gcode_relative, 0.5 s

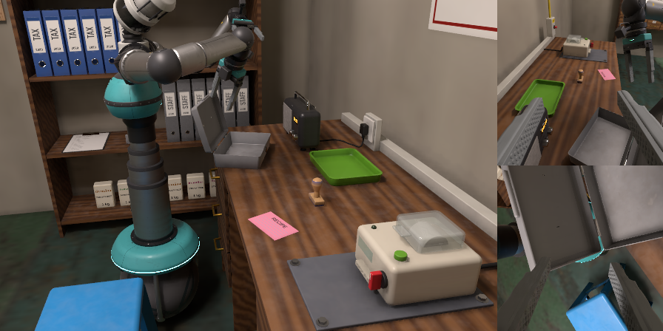R 287 -214 245, -26 40 -88, 63 -61 -47, 63. L 447 116 405, 13 -95 -28, -98 -17 13, 80. Camera 149 -1579 588, 15 91 -39, 99 -17 -2

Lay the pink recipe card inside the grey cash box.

T1 G91 G1 X19.3 Y-81.9 Z-16.5 A-5.7 B-4.4 C-18.4 S68.3
T2 G91 G1 X0.0 Y-0.1 Z0.0
